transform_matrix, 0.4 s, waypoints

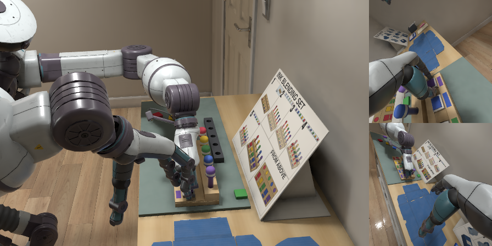R 499 -636 291, 0 0 -100, 87 50 0, 119, tips 21 -14 152, 30 130 154, 6 130 155. L 637 -318 49, 8 -2 -100, 11 99 -2, 16, tips 21 -31 154, 23 -82 155, 9 -54 84. Base. Camera 443 -1235 763, 18 86 -48, 98 -22 -3
right matrix: -0.499 0.867 0.000 0.499 0.867 0.499 -0.002 -0.636 -0.001 -0.001 -1.000 0.291; gripper: 0.119; thumb: 0.021 -0.014 0.152; index: 0.030 0.130 0.154; middle: 0.006 0.130 0.155
left matrix: -0.990 0.114 0.081 0.637 0.112 0.993 -0.024 -0.318 -0.083 -0.015 -0.996 0.049; gripper: 0.016; thumb: 0.021 -0.031 0.154; index: 0.023 -0.082 0.155; middle: 0.009 -0.054 0.084
base: 0.000 0.000 0.000

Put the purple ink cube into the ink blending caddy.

right matrix: -0.499 0.867 -0.001 0.499 0.867 0.499 -0.001 -0.637 -0.001 -0.001 -1.000 0.291; thumb: 0.021 -0.013 0.152
left matrix: -0.992 0.113 0.053 0.638 0.111 0.993 -0.036 -0.318 -0.057 -0.029 -0.998 0.047; gripper: 0.017; thumb: 0.021 -0.031 0.153; index: 0.023 -0.083 0.155
